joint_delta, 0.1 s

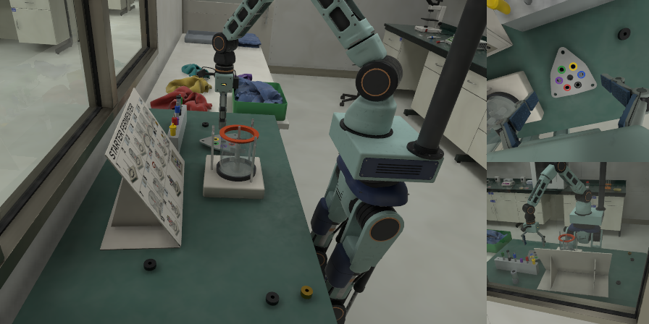R joints 31 40 -5 101 5 40 -38, 443 -284 108, -1 1 -100, 0 -100 -1, 138. Torso joints 458. Base. Camera 451 933 642, -7 -86 -50, -100 4 8

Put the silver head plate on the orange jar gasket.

R512543507499503448488500
